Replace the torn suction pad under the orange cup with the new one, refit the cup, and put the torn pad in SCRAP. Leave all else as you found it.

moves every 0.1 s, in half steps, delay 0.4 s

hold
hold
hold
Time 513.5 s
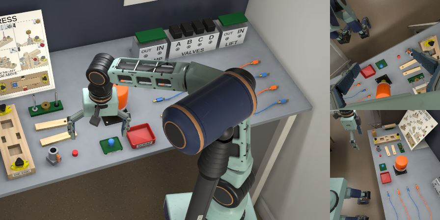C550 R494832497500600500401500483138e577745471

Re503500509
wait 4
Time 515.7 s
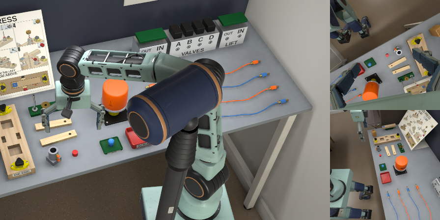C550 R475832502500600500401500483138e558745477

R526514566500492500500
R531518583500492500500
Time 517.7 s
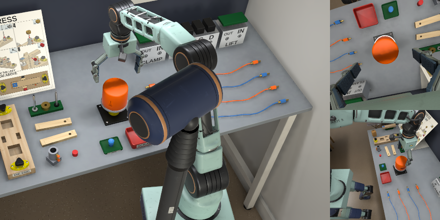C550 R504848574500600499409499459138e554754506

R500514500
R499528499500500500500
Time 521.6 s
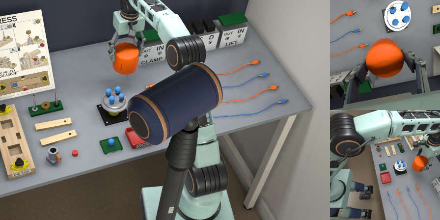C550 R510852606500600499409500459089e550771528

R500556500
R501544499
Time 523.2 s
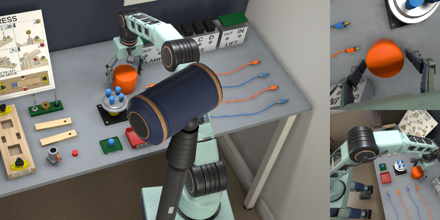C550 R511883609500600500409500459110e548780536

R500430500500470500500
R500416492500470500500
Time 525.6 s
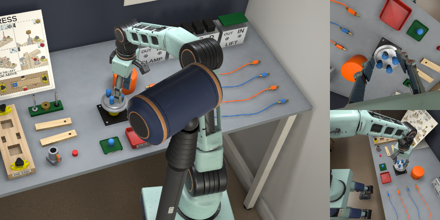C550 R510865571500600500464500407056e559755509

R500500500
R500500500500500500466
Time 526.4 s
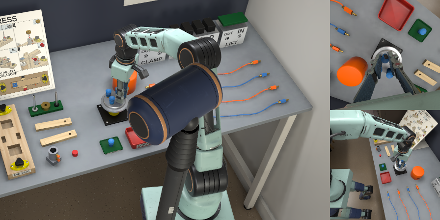C550 R510869571500600500463500407019e558756512

hold
R501486501
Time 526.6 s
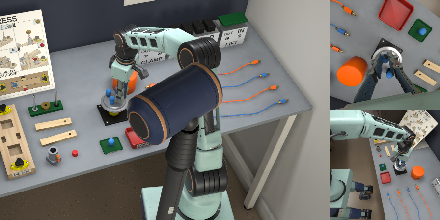C550 R510869571500600500463500407018e558756512

R501470501
R503452497
R507444490
R527460464
R548484437
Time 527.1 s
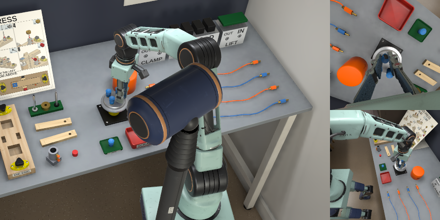C550 R510869571500600500464500407018e558756511

R558502424
R561514424
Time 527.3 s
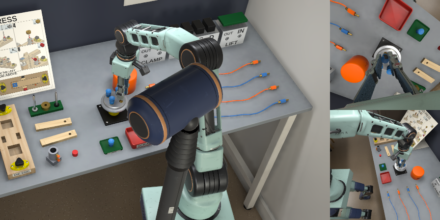C550 R510863571500600500463500407018e559754509

R554536431
R545556445
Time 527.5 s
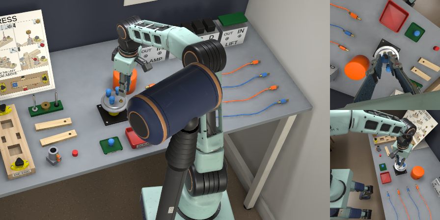C550 R513859568500600500463500407018e561752504

R527568467
R512570483
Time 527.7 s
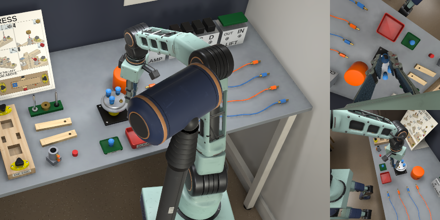C550 R519858560499600501463501407018e564748495

R502558496
R500540500
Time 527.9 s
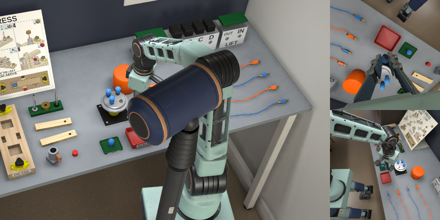C550 R525862552499600501463500407018e567746489

R501520499
hold
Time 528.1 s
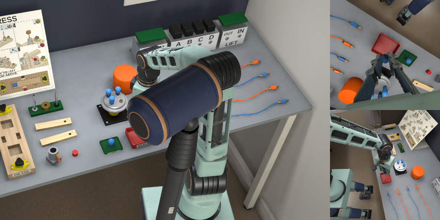C550 R528869548500600500463500407018e567746489

hold
hold
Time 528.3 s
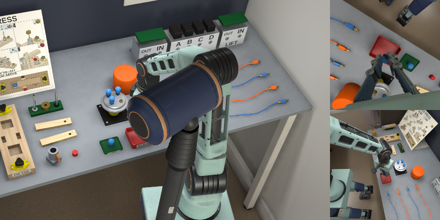C550 R529876547500600500463500407018e566747493

R499514501
R499528501
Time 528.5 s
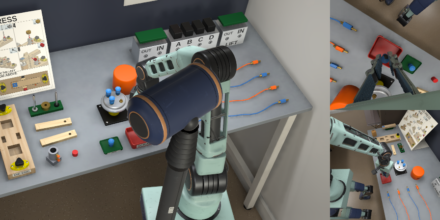C550 R529879547500600500463500407018e565748495

R500538500
R500538500
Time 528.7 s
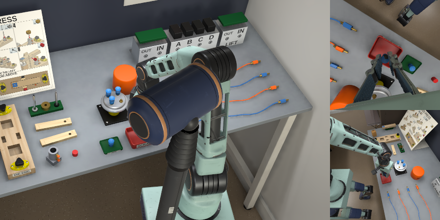C550 R529879547500600500463500407018e565748495

R500532500
R500522500500500500518
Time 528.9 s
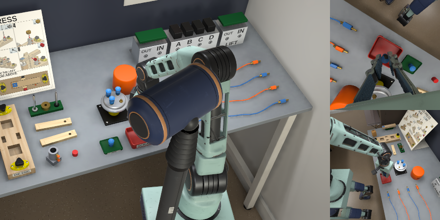C550 R529880547500600500463500407018e565748496

hold
R500502500
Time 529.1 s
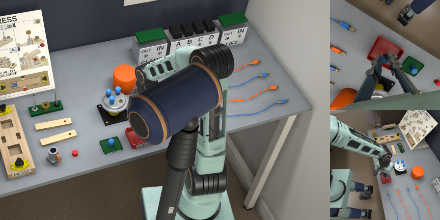C550 R529884547500600500463500407018e564749499

hold
hold
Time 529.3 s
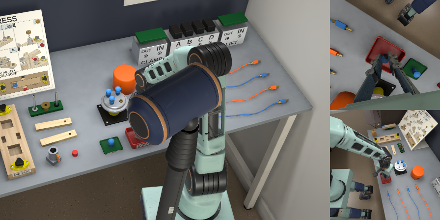C550 R529888547500600500463500407018e563751502

hold
hold
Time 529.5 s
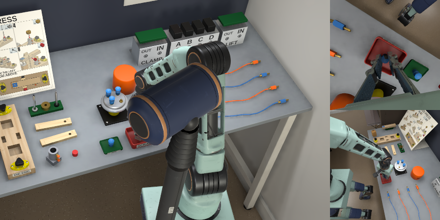C550 R529889547500600500463500407018e562751503

hold
hold
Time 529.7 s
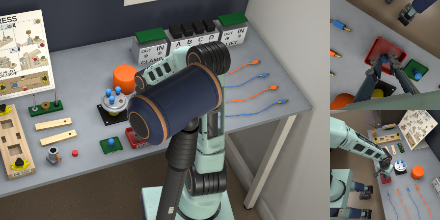C550 R529889547500600500463500407022e562751503

hold
R500480500
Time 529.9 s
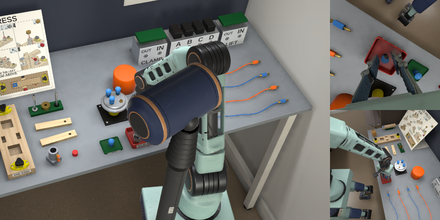C550 R529889547500600500463500407037e562751503

R499460499
R483442491
R462440483
R435462471
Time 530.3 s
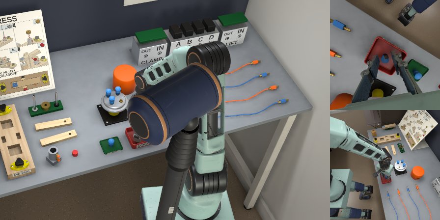C550 R529889547500600500463500407037e562751503

R415494461500500500512
R416510463
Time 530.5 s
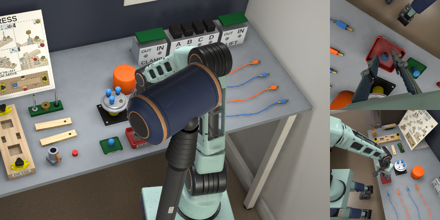C550 R529885547500600500463500407037e564750500

R426512467
R449518477
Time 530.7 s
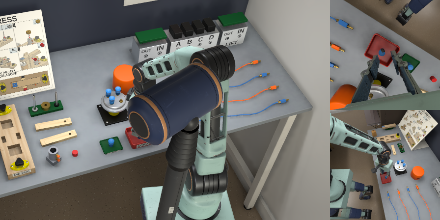C550 R525878545500600500463500407037e564748494

R472522488
R490516495
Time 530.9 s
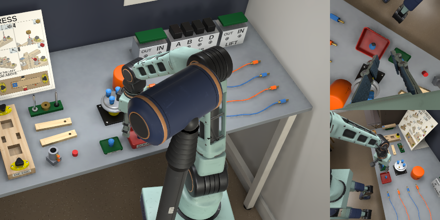C550 R515877541500600500463500407040e561748494

hold
R500500500500500500500
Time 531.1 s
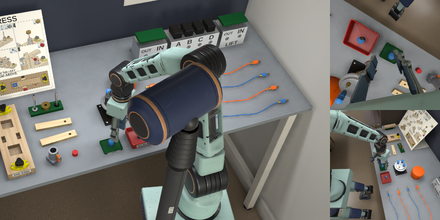C550 R507878538500600500463500407049e558749496

hold
hold
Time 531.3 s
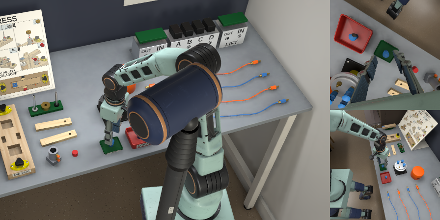C550 R504881536500600500463500407049e555750498

R501512499500500500485
R504524499
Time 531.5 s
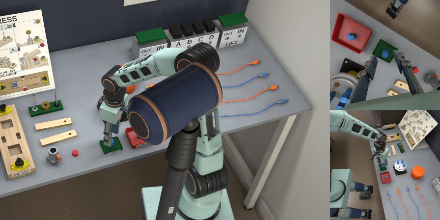C550 R503881536500600500463500407049e555751499

R503530500
R500528500
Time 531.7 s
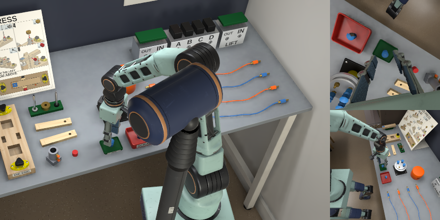C550 R503881536500600500463500407049e555751499

R500522500
R500516500
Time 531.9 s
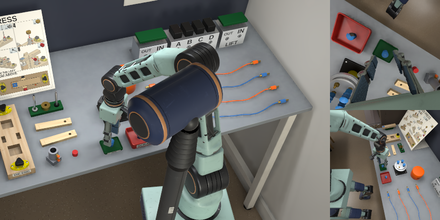C550 R503882536500600500463500407047e554751499

R500508500
hold
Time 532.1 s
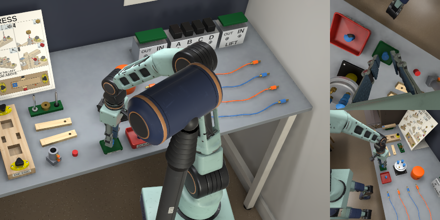C550 R504886536500600500463500407034e553752501

hold
R500500500500500500466
